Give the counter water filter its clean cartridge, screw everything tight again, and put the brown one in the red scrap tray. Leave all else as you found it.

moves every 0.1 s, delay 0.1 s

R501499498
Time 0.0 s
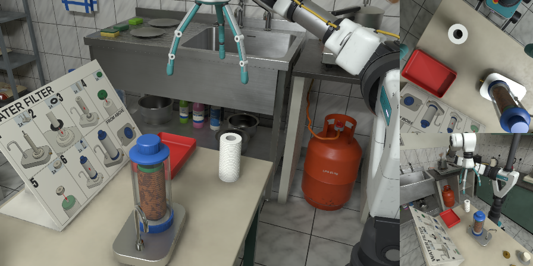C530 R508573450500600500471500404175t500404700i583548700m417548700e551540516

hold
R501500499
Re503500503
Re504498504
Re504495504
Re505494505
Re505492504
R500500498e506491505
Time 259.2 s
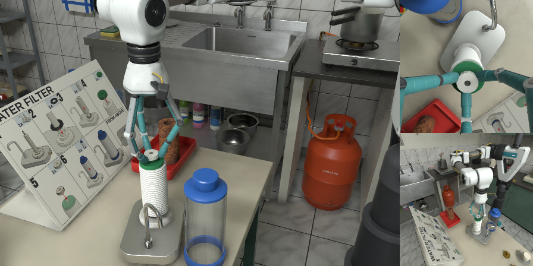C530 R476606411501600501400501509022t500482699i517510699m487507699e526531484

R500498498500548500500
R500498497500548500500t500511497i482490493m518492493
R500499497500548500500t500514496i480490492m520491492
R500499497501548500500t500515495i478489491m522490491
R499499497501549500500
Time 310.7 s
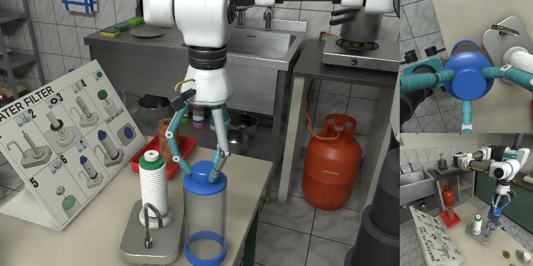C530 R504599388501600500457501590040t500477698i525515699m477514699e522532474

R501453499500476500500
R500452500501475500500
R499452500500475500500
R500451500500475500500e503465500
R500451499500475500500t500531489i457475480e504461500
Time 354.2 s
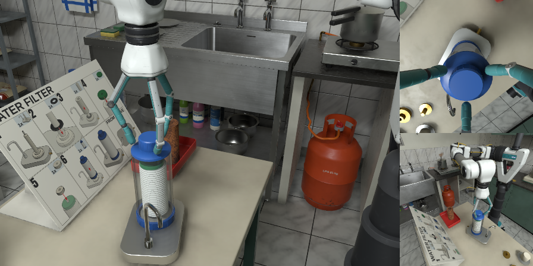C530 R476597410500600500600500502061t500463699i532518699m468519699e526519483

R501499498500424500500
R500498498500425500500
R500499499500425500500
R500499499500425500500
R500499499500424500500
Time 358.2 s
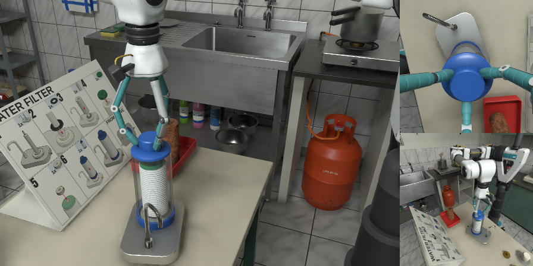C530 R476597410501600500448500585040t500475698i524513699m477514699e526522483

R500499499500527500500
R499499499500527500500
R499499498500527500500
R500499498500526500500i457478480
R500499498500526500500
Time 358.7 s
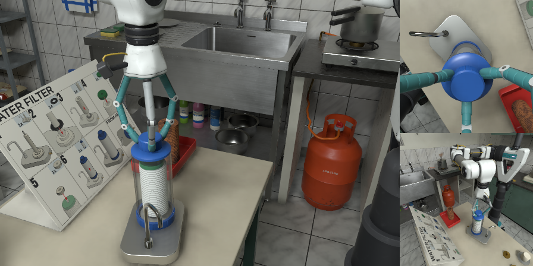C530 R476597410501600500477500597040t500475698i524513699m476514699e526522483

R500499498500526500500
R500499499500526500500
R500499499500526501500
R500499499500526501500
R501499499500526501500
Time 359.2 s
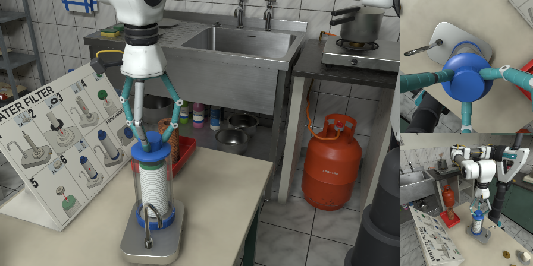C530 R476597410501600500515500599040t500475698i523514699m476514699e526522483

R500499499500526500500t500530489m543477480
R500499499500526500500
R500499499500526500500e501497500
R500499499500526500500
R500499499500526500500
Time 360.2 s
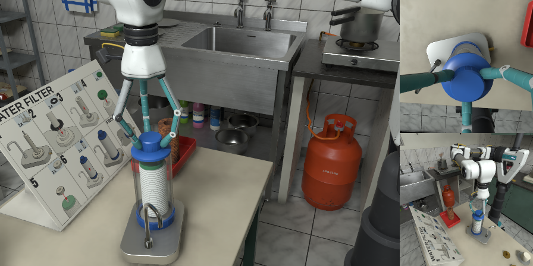C530 R476597410500600500575500566040t500475698i524514699m477514699e526520483

R501500499500526500500t500530490i456478480m543477480
R501500499500526500500
R501500499500526501500
R501500499500526501500
R501500499500526501500
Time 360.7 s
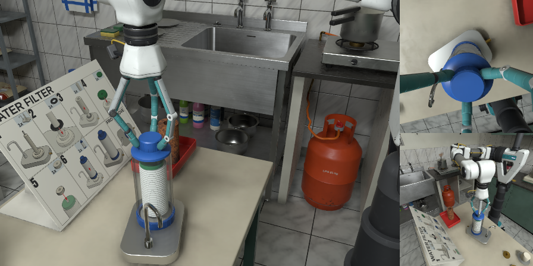C530 R476597410500600500592500539040t500475698i524514699m477515699e526520483

R501500499500526500500
R501500499500526500500
R501500499500526500500
R501500499500526501500i455479480
R501500499500526501500
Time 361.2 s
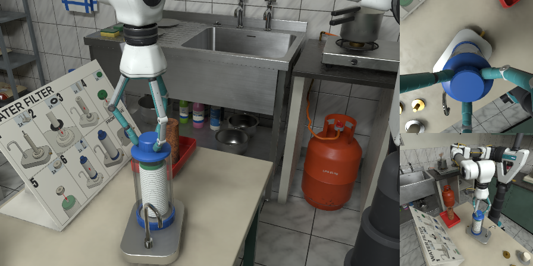C530 R476597410500600500600500502040t500475698i524514699m477515699e526519483

R501500499500526500500
R501500499500526500500
R501500499500526500500
R501500499500526501500
R502500498501526501500
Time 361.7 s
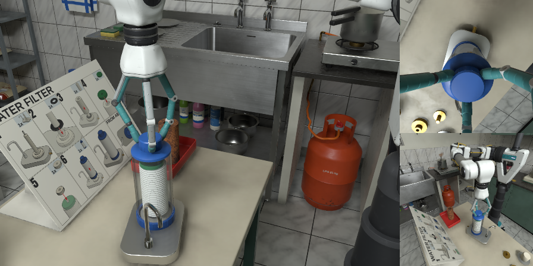C530 R476597410500600500595500468040t500475698i524514699m476515699e526519483

R502500498501526500500
R502500498500526500500
R502500499500526500500
R502500499500524500500t500529490i455481480
R502500499500519500500
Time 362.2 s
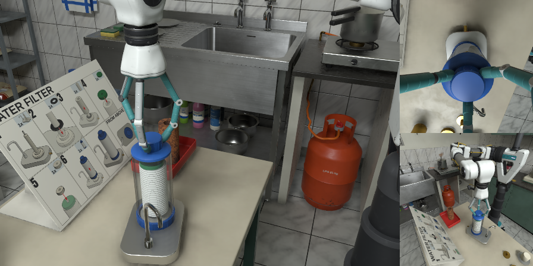C530 R476597410500600500578500438040t500475698i525513699m478516699e526518483

R502500499500514500500i453483480e500496500
R501499499500495500500e500501500
Ri452484480m540474481
hold
hold
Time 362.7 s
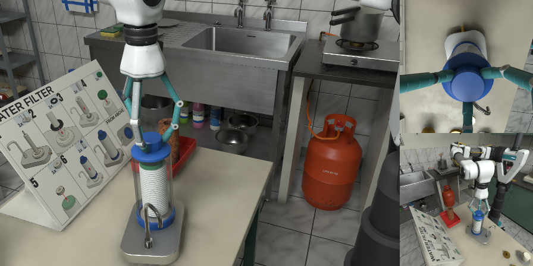C530 R476597410500600500575500433040t500475698i524514699m477515699e526518483

R501499498
R501499498500501501500t500532489i450479476m546474477
R501499498500503501500i449479476m547473477
R501499498500505500500t500533488
R501499498501506500500m546474477
R501500498501507500500i449480476m546473477
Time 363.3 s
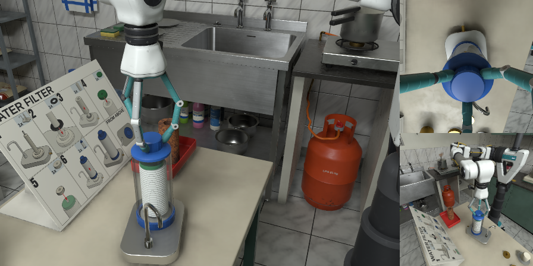C530 R476597410499600500574500433040t500476698i524514699m477515699e527518483

R501499498500507500500
R501499498500507500500
R501499498500507500500
R501499498500507501500t500532489i447482476m545471477
hold
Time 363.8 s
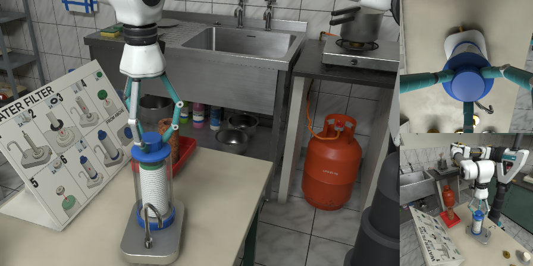C530 R476597410500600500569500428040t500476698i525513699m478516698e526518483

R501499498500505501500i447483476m544470477
hold
R501499498501504500500
Ri446484475m544469476
R501499498500504500500
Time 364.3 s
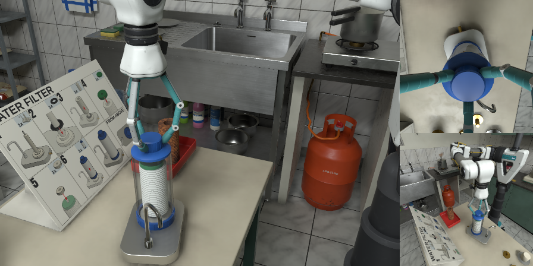C530 R476597410499600500566500424040t500475698i525513699m478516698e526518483

hold
R501499498500504500500
hold
R501499498500504500500
hold
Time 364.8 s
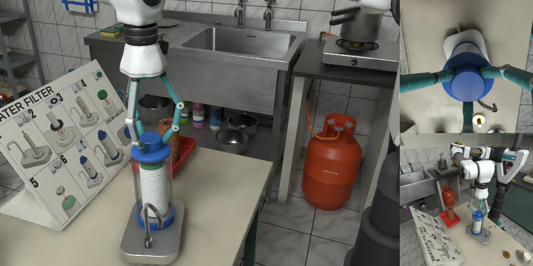C530 R476597410500600500563500423040t500475698i525513699m478516698e526518483

R502499498500504501500i445485475m544468476
R501499498500505501500
R501499498501507500500
R501499498501508500500
R501499498500508500500
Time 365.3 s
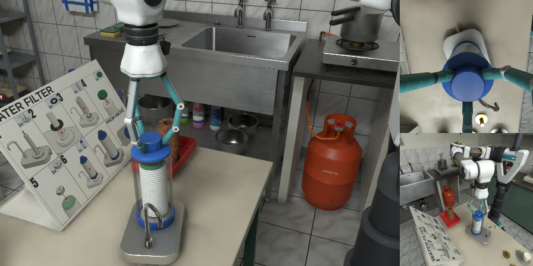C530 R476597410499600500560500420040t500475698i524515699m478515698e526518483

R501499498500499500500
hold
hold
hold
hold
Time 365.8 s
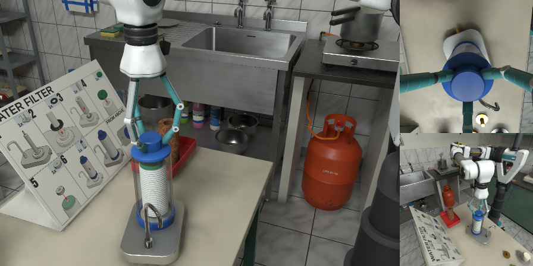C530 R476597410500600500560500420040t500475698i524515699m478515698e526518483

Rt501533488i444482473m545468475
Rt501534488i443481472m546467474
hold
R500499499500503500500
R500499499500504500500
R500499499500505500500
R501499499500505501500
R501499499500506501500
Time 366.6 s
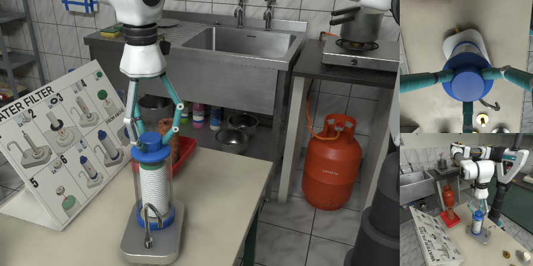C530 R476597410500600500559500419040t500475698i524515699m478516698e526518483

R501499499501506501500
R501499499501505500500
R501499499501505500500
R501499499500504500500t501534488i442483472m544464474
R501499499500504500500
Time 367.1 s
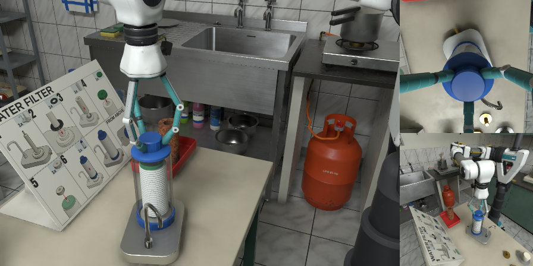C530 R475597410500600500555500417040t500475698i525514699m479517698e526518483

hold
R501499499500500500500
hold
hold
Rt501534488i442484472m544463474
hold
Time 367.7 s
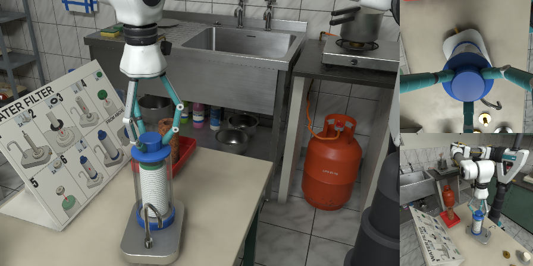C530 R476597410500600500556500417040t500475698i524514699m478516698e526518483

Rt501521494i462489487m529478488
Rt500504499i493498499m505496499
Rt500499500i501500500m499500500
Rt500499500i501501500m499500500
Rt500498500m498500500
Rt500498500i500502500m498500500
Rt500491500i505504500m493502500
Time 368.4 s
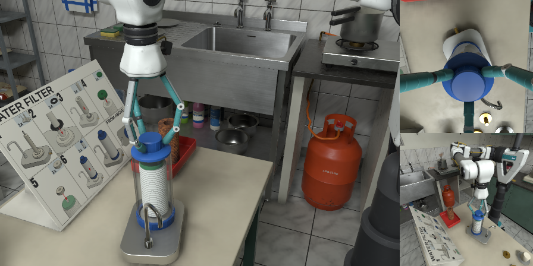C530 R476597410500600500555500417046t500473698i527515699m476518699e527518483

Rt500488501i509505500m489503500
Ri507504500m491502500
Rt500495501
hold
hold
R501496498t500495500i504502500m496502500
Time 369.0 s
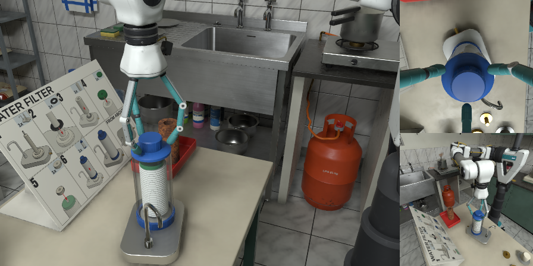C530 R476597410500600500555500416067t500460699i535520699m465521699e527518483

R501490498t500490500i509505500m491505500
R502483498t500490500i509505500m491505500
R502478498
R502475498
R501474498t500499500
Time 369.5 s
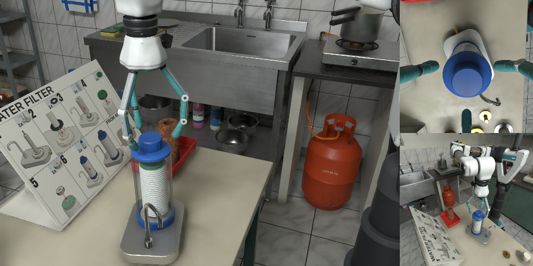C530 R476594410500600500555500416088t500450699i543525699m457525699e527516483

R503474500t500496500i504502500m496502500
R509475505t500490500i508505500m491505500
R515474509t500486500i513507500m487507500
R520473513t500483500i515508500m485508500
R522473514t500483500i515509500m485508500
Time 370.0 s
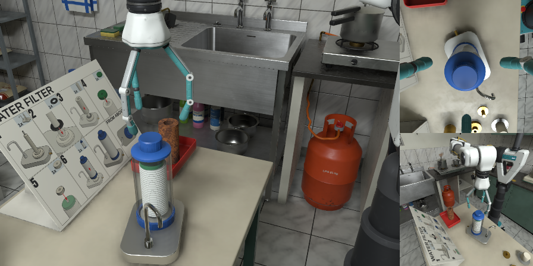C530 R478583412500600500555500416113t500437700i554531699m446532699e529511485

R523473514t500483500i515509500m485509500
R524475515t500483500i515509500m485509500
R527478518t500483500i515509500m485509500
R530481522t500487500i512507500m488507500
R533483524
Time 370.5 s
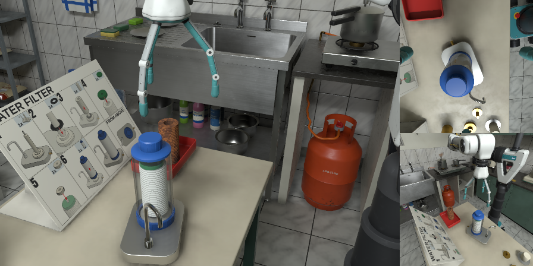C530 R487574419499600500555500416170t500408700i579546700m421546699e534506493

R534484525
R534485525
R530487522
R521492514
hold
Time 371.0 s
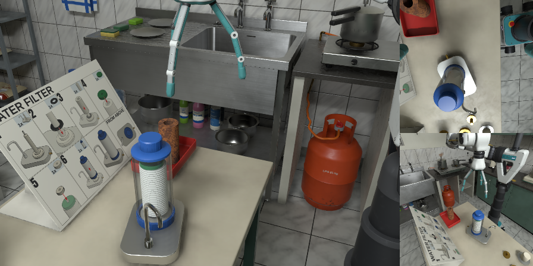C530 R500568428499600500555500416175t500404700i583548700m416548699e543503505

hold
hold
hold
hold
R501499499
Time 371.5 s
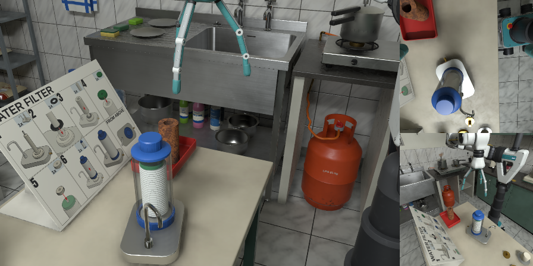C530 R501568430500600500555500416175t500404700i583548700m416548699e545503506

hold
hold
hold
hold
hold
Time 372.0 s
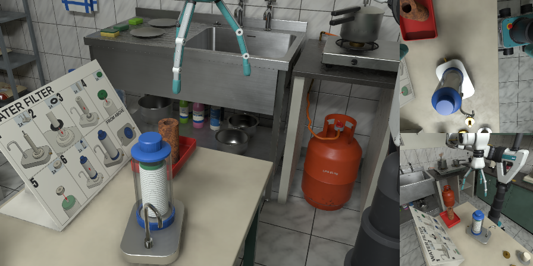C530 R501568430500600500555500416175t500404700i583548700m416548699e545503506

done
